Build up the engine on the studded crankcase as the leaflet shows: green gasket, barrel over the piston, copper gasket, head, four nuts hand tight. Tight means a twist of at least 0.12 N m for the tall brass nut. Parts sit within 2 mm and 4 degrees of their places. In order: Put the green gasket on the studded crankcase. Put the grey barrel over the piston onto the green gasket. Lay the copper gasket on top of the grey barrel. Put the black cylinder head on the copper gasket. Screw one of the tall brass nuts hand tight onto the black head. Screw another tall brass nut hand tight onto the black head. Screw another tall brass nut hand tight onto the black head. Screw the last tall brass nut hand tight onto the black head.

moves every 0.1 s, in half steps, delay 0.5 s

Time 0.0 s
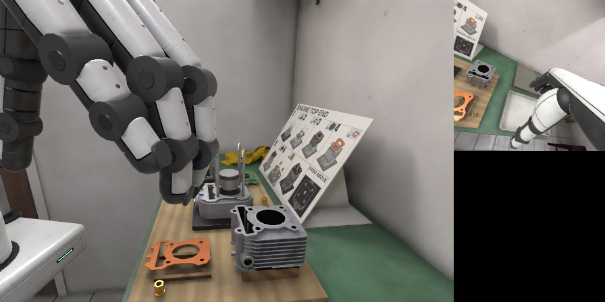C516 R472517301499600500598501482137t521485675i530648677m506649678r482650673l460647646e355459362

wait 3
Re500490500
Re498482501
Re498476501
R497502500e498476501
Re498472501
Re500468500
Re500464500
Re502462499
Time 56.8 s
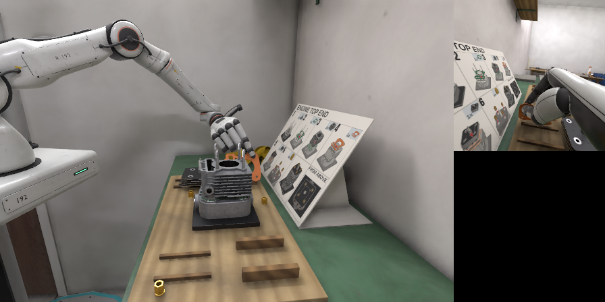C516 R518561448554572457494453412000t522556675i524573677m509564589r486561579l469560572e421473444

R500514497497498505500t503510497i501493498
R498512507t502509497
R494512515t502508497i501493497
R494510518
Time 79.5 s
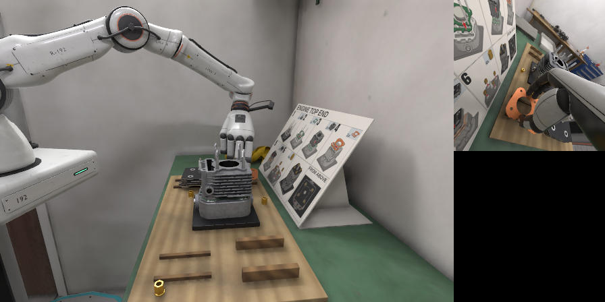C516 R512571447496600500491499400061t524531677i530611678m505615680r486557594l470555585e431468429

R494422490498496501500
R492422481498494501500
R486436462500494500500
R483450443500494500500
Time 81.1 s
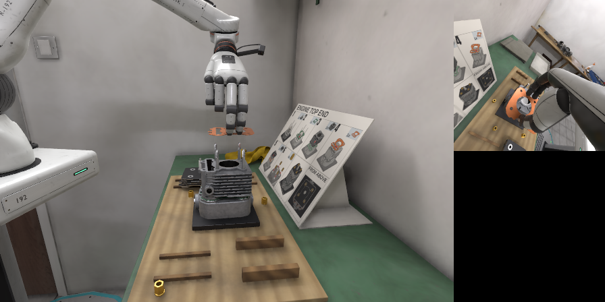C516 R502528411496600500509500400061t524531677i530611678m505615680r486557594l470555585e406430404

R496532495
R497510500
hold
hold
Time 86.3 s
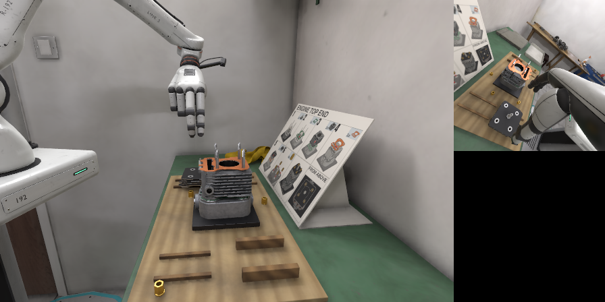C516 R475539443500600498505498400130t521491677i534642678m509642678r486557594l470555585e398429416

R499512498
hold
hold
R497514497
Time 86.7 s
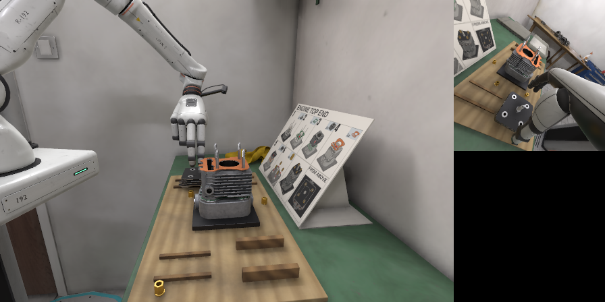C516 R475561444499600499503499400130t521491677i534642678m509642678r486557594l470555585e405436422

R497530497
R497536497
R499530498502500499500
R499526498
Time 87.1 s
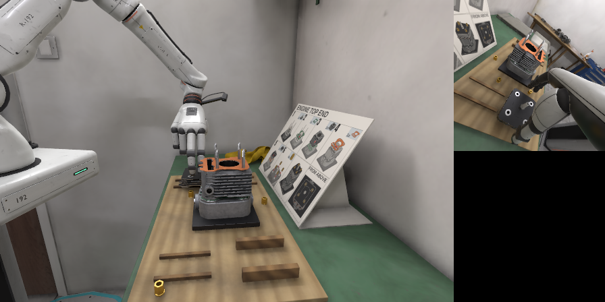C516 R475566443500600499502499400130t521491677i534642678m509642678r486557594l470555585e407438423

R499520498
R499510498
hold
hold
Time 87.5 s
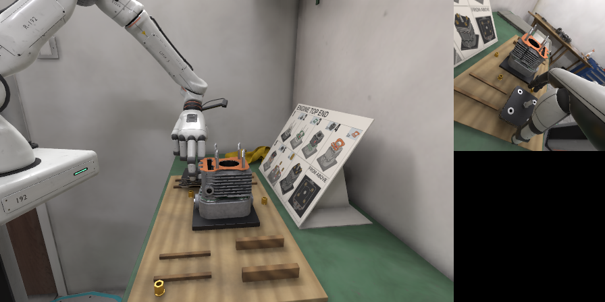C516 R474572443500600499502499400130t521491677i534642678m509642678r486557594l470555585e409440425

hold
Rt500504500i500496500m500495500
Rt500509500i500490500m500489500
Rt500510500i500490500m500488500
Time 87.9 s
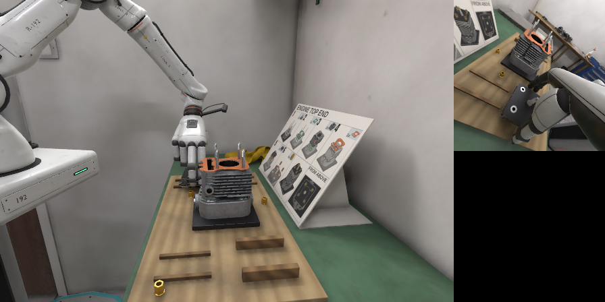C516 R475576443500600500502500400130t521491677i534642678m509642678r486557594l470555585e411442426

Rt500509499i500490499m500488500
Rt500509500i500490500m500490500
Rt500509500i500502500m500501500
Rt500506501i500499501m500497500r500501498l501500499
Rt501520501i499492501m500491499r500500496l501500496
Rt502531499i499483500m500482498r500500496
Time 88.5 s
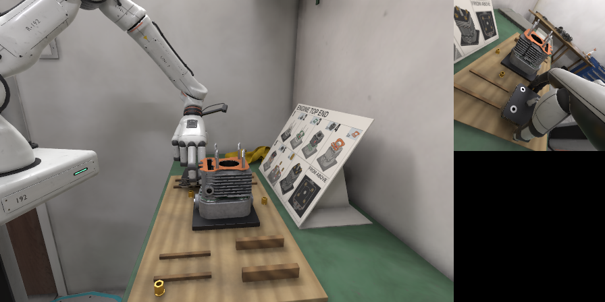C516 R475576443500600500502500400112t521499677i534633679m509632678r486557594l470555585e410442426

Rt502532499i499484500r500500496l501501496
Rt502533498i499483500m500481498r500500496l501501496
Rt501534498r500500496
Rr499501496l500501497
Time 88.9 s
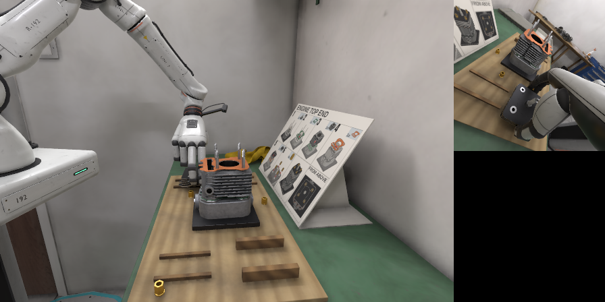C516 R475576443500600500502500400104t521505677i534630679m509629678r486557593l470555584e410442426

Rr499501496l500501497
hold
R499496498r500501496l500501497
R499492498
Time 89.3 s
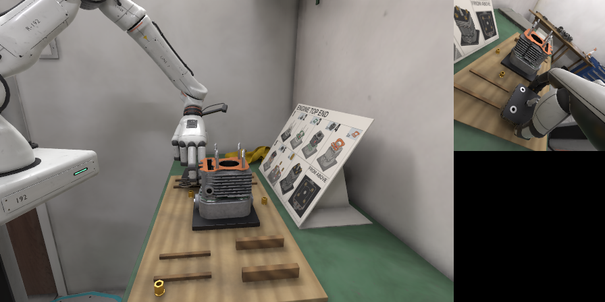C516 R474576443500600500502500400101t521506677i534628678m509627678r486557588l470556580e410442426

R499486498l500501497
R499478498r500502498l500501498
R497472500
R497466500
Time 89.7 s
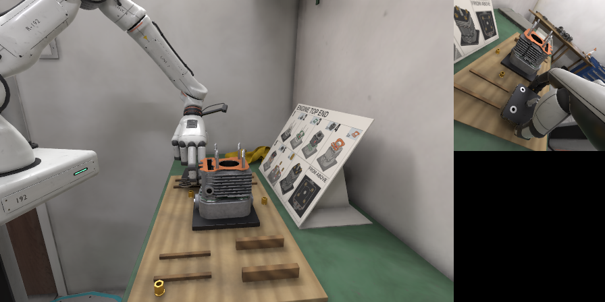C516 R474576443500600500502500400101t521506677i534628678m509627678r486557583l470558576e410442426

R499460498r499502499
R499460498
R499468498
hold
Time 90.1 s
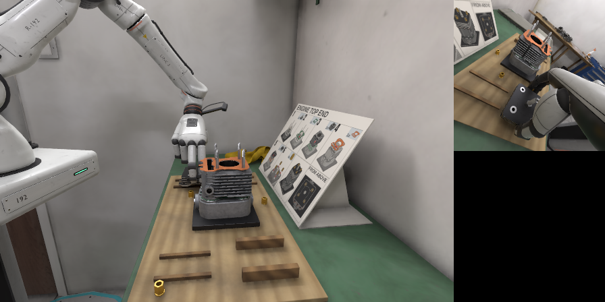C516 R475574443500600500502500400101t521506677i534628679m509627678r486559580l469559572e409441425

hold
hold
hold
R497466497
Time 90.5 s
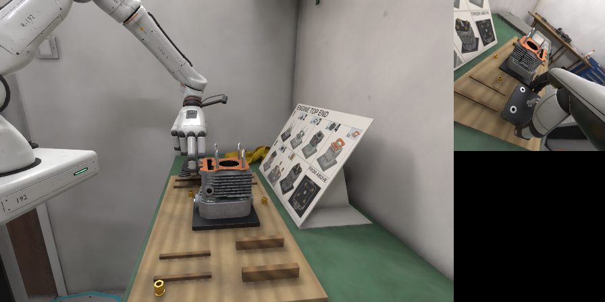C516 R475566443500600500502500400101t521506677i534628679m509627678r486561579l469559572e407438423

R497436497500498500500
R499408498
R497396497
R500388494500498500500
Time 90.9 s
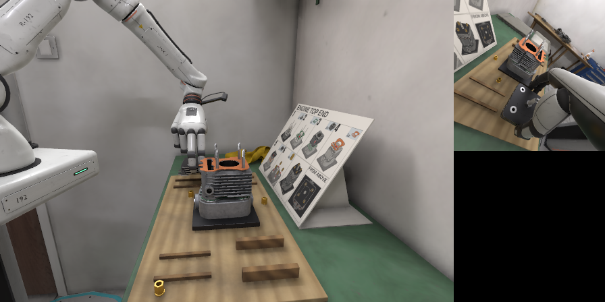C516 R475566443500600500502500400101t521506677i534628679m509627678r486561579l469559572e407438423

R507390484
R521412454498498501500
R535442423498496501500
R545466404
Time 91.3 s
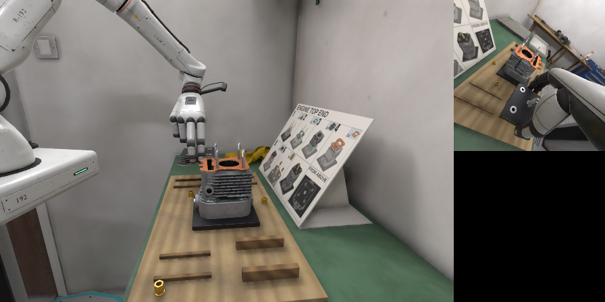C516 R474555443500600500503500400101t521506677i534628679m509627678r486561579l469559572e403433419

R547480400500498500500
R548488399499498498500
R550488398497496497500
R547488398
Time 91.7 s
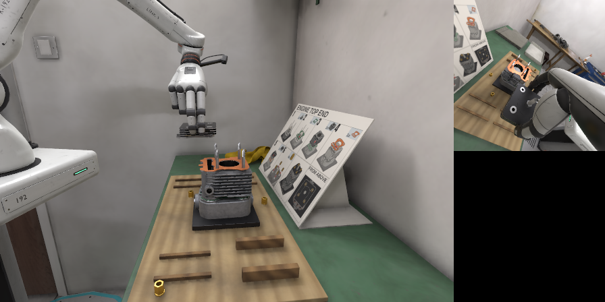C516 R478532437500600500505500400101t521506677i534628679m509627678r486561579l469559572e396426409

R544490403499498498500
R535500426
R521512454
R508510478497498497500
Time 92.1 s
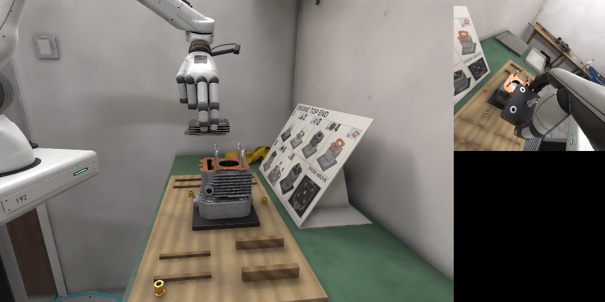C516 R487529418499600501507501400101t521506677i534628679m509627678r486561579l469559572e396425403

hold
R499494498
hold
hold
